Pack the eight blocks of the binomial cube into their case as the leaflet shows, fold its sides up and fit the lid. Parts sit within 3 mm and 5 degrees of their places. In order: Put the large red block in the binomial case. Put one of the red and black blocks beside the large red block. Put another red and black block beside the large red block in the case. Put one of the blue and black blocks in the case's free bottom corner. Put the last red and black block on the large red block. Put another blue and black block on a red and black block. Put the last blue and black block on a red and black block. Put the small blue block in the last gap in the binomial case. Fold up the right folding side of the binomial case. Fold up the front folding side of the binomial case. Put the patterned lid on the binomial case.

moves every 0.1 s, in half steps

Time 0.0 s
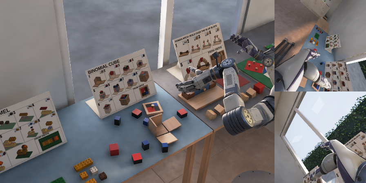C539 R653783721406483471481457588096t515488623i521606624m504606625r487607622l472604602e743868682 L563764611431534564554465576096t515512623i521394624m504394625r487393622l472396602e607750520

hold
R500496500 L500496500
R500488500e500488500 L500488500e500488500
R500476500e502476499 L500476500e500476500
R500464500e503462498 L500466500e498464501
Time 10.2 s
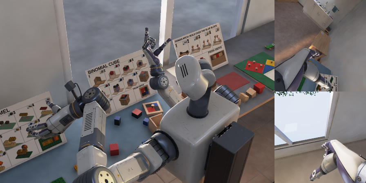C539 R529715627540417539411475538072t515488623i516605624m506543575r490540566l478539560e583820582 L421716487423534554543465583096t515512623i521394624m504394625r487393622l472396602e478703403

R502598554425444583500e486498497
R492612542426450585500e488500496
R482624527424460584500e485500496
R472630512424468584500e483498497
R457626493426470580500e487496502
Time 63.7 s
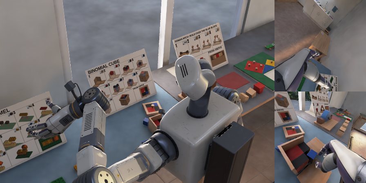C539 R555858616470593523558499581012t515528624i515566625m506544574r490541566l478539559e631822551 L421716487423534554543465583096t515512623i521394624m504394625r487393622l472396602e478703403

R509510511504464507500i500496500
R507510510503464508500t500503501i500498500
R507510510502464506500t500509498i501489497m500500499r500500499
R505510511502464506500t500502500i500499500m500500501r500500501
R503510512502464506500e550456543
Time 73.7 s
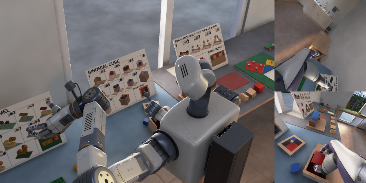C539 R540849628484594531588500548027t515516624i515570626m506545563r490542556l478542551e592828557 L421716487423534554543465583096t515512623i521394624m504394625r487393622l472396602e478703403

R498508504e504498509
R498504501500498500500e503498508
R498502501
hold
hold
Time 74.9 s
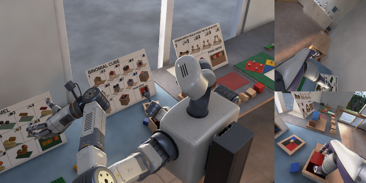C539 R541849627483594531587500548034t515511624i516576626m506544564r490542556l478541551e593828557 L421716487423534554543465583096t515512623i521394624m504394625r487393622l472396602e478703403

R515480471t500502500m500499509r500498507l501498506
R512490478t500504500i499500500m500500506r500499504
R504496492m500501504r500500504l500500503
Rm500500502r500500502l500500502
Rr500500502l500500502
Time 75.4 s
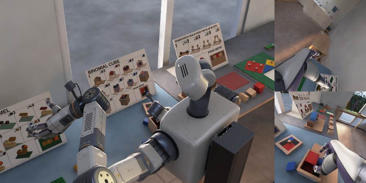C539 R543846623483594531587500549033t515513624i515580626m506544573r490541563l478540557e595828555 L421716487423534554543465583096t515512623i521394624m504394625r487393622l472396602e478703403

Rm500500501r500500502l501499502
R504498499500494500500t500511500i500488500r500499502
R509492499501480502500t500512500
R514492500504468502500t500511500i501487499e565498505
R518498502505462504500t500510500i500492499
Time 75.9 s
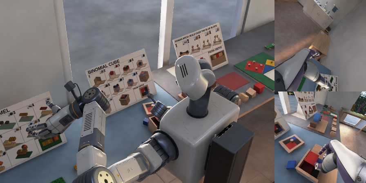C539 R544845623479593529581500559017t515524624i515569626m506543574r490540566l479539559e602828555 L421716487423534554543465583096t515512623i521394624m504394625r487393622l472396602e478703403

R519506504505462504500t500508500i500494500
R519512504504464507500t500503500i500496500
R516514506504464507500t500501500i500499500
R513516506503462505500t500506498i501493498m500500499r500500499
R510518508503464505500t500502500i500498500m500500501r500501500e576474514
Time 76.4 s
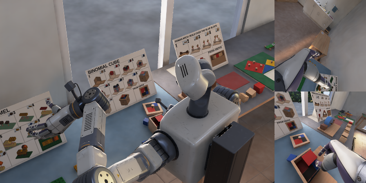C539 R548847625466591524557500582007t515531624i515562625m506544574r490540566l479539559e622825555 L421716487423534554543465583096t515512623i521394624m504394625r487393622l472396602e478703403

R507520507503464505500t500505499i501494499m500500499r500500499
R503520505503464508500t501510497i502490497m500500497r500500497l500500498
R499518506502464506500t500499501i500502501m499500500r500500501l500500501
R493512504502470506500m500500501r500500501l500500501
R486506504t499493502m500500502
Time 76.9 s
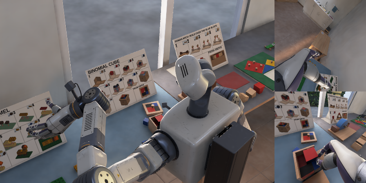C539 R548852626456589514530500595001t515535624i516559625m506543573r490540566l479539560e637818560 L421716487423534554543465583096t515512623i521394624m504394625r487393622l472396602e478703403

R480502499m500500501
R475500495
R475500490
R475500490500502500500e475512502
R479500490
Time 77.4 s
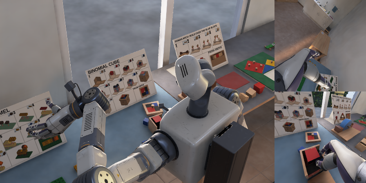C539 R542852624455589513529500596005t515532624i516561626m506544574r490540566l479539560e633820560 L421716487423534554543465583096t515512623i521394624m504394625r487393622l472396602e478703403

R484500494
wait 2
R499500498
Ri499500499
hold
R500498500501498497500t500495500i499505499
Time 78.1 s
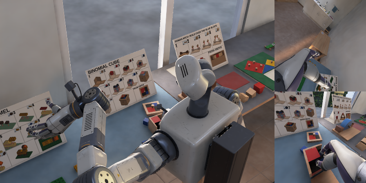C539 R540852623455589513529500596006t515532624i515562625m506544574r490540566l479539560e631821560 L421716487423534554543465583096t515512623i521394624m504394625r487393622l472396602e478703403

R504490499499486491500t500483500i499519499
R511482498498472487500t500481500i499524499
R514478496496466483500i500515500
R512476492496464483500i500504501
R508476490498464482500e531464558
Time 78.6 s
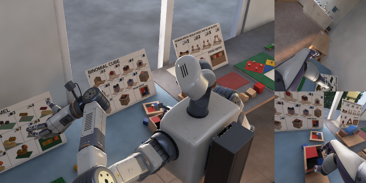C539 R543848622464593503508500600035t515513624i515583625m506544574r490540566l479539560e637816569 L421716487423534554543465583096t515512623i521394624m504394625r487393622l472396602e478703403

R506476487500464481500
R502478484502464482500
R500480481502462482500
R496484479503464483500
R493484478503464483500
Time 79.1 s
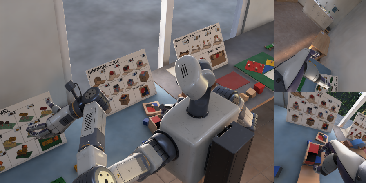C539 R544843617480598496475499597035t515512624i515582626m506544574r490540566l479539560e641808581 L421716487423534554543465583096t515512623i521394624m504394625r487393622l472396602e478703403

R489488476505464482500
R486488476506464484500
R486492476506464484500
R486492476509464485500
R485494477510464486500
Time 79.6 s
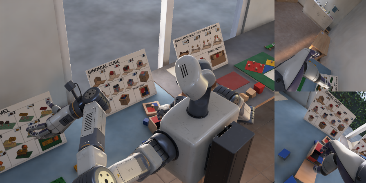C539 R541840611496600498446500584035t515512624i515582626m506544574r490540566l479539560e639804589 L421716487423534554543465583096t515512623i521394624m504394625r487393622l472396602e478703403

R483496475510464486500
R482498473510464486500
R482498473513464487500
R481500474514464488500
R482500476515464490500
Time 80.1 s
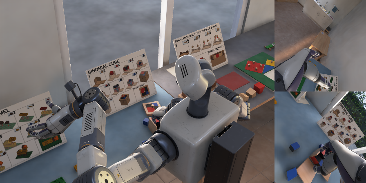C539 R538840606507599508424500565035t515512624i515582626m506544574r490540566l479539560e635803594 L421716487423534554543465583096t515512623i521394624m504394625r487393622l472396602e478703403

R482502476515462490500
R483502475515462490500
R483504475514464493500
R482504476516464495500
R482506476516464495500e490494514
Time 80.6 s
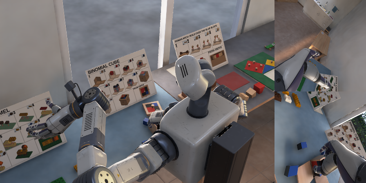C539 R533840600509597524407500538035t515512624i515582626m506544574r490540566l479539560e632803597 L421716487423534554543465583096t515512623i521394624m504394625r487393622l472396602e478703403

R482506476517464496500
R485508477517464496500
R485508477518464498500
R483508478519464500500
R483510478517464501500
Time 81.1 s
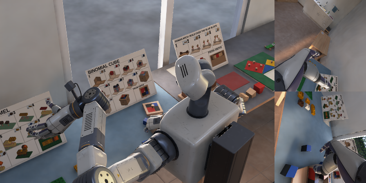C539 R528842594501590543400500503035t515512624i515582626m506544574r490540566l479539560e630802599 L421716487423534554543465583096t515512623i521394624m504394625r487393622l472396602e478703403

R484512479517464501500
R485512481517464503500
R485514481517464503500
R486516483517464503500
R486518483518464505500
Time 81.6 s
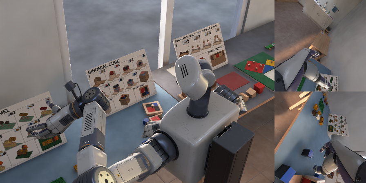C539 R523845590484583554404500471035t515512624i515582626m506544574r490540566l479539560e631800600 L421716487423534554543465583096t515512623i521394624m504394625r487393622l472396602e478703403

R488518486516464506500
R491522489512472507500
R491522494508482504500
R496518498504490502500
hold
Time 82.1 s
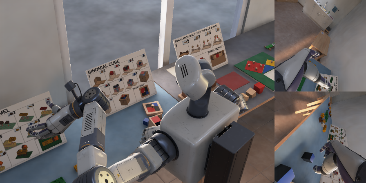C539 R520850587469576557412500452035t515512624i515582626m506544574r490540566l479539560e631799601 L421716487423534554543465583096t515512623i521394624m504394625r487393622l472396602e478703403

hold
hold
R498516501
R498532504
R496540505
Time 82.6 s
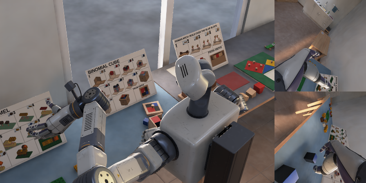C539 R520854588469576557413500451035t515512624i515582626m506544574r490540566l479539560e631800601 L421716487423534554543465583096t515512623i521394624m504394625r487393622l472396602e478703403

R497536507498500501500
R498528504
R498520504
R498510501
hold
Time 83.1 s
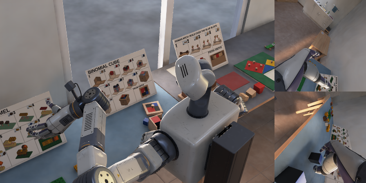C539 R519860589468577556413499451035t515512624i515582626m506544574r490540566l479539560e631802599 L421716487423534554543465583096t515512623i521394624m504394625r487393622l472396602e478703403

R500500500
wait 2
Rt500507500i500495500
hold
Ri500495500
Rt500504500i500494500
Rt500503500i500493500
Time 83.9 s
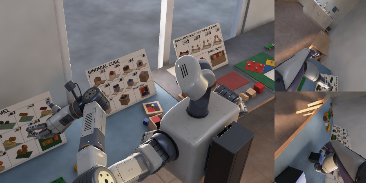C539 R519860589468577556413499451026t515519624i515577626m506543574r490540566l479539560e631802599 L421716487423534554543465583096t515512623i521394624m504394625r487393622l472396602e478703403

Rt500503500i500493500
Rt500504500i500493500
Rt500504500i500493500
Rt500504500i500493500
Rt500504500i500493500
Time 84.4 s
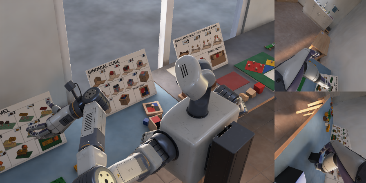C539 R519860589468577556413499451016t515524625i515567626m506543574r490540566l479539560e631802599 L421716487423534554543465583096t515512623i521394624m504394625r487393622l472396602e478703403

Ri501494498
Rt501510497i502489496m500500498r500500498l500501498
Rt502517495i503483494m500500497r500500497l501500497
Rt502519495
R501494502495508496500i502483495m500500497r500500497l501500497
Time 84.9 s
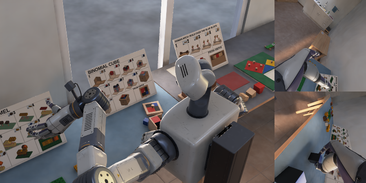C539 R519860589468577556413499451014t515524624i515564625m506544572r490540563l479539557e631802599 L421716487423534554543465583096t515512623i521394624m504394625r487393622l472396602e478703403

R501482504485518491500m500500497r500500497
R502470506476526489500m500500497l500500498
R505466511473528489500m500500497r500500497l500500498
R511466517472530490500e493484519
R515468519473530492500m500500497r500501497l500501498e499480520
